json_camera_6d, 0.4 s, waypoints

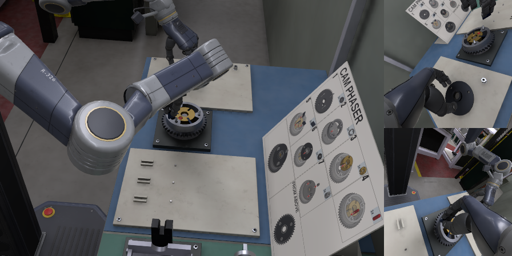R -49 -45 1060, -5 73 69, -56 -59 58, 0, tips 15 40 125, 24 54 126, 6 55 125, -10 42 56, -22 42 51. L -34 -184 1283, -4 72 69, -84 -40 37, 47, tips 15 -16 124, 24 -78 125, 6 -78 125, -10 -40 66, -21 -39 60. Base. Camera 802, 4 -72 -69
{"right": {"position": [-0.049, -0.045, 1.060], "rotation": [-0.824, 0.358, -0.440, -0.565, -0.587, 0.580], "gripper": 0.000, "thumb": [0.015, 0.040, 0.125], "index": [0.024, 0.054, 0.126], "middle": [0.006, 0.055, 0.125], "ring": [-0.010, 0.042, 0.056], "little": [-0.022, 0.042, 0.051]}, "left": {"position": [-0.034, -0.184, 1.283], "rotation": [-0.545, 0.560, -0.623, -0.837, -0.401, 0.372], "gripper": 0.047, "thumb": [0.015, -0.016, 0.124], "index": [0.024, -0.078, 0.125], "middle": [0.006, -0.078, 0.125], "ring": [-0.010, -0.040, 0.066], "little": [-0.021, -0.039, 0.060]}, "base": [0.000, 0.000, 0.000]}

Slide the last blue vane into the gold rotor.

{"right": {"position": [-0.019, -0.078, 1.097], "rotation": [-0.647, 0.501, -0.575, -0.761, -0.469, 0.448], "gripper": 0.000, "thumb": [0.017, 0.057, 0.118], "index": [0.022, 0.046, 0.123], "middle": [0.006, 0.049, 0.122], "ring": [-0.010, 0.042, 0.056], "little": [-0.021, 0.041, 0.051]}, "left": {"position": [-0.034, -0.184, 1.283], "rotation": [-0.546, 0.560, -0.623, -0.837, -0.401, 0.372], "gripper": 0.047, "thumb": [0.015, -0.016, 0.124], "index": [0.023, -0.078, 0.125], "middle": [0.006, -0.078, 0.125], "ring": [-0.010, -0.040, 0.066], "little": [-0.022, -0.039, 0.059]}, "base": [0.000, 0.000, 0.000]}
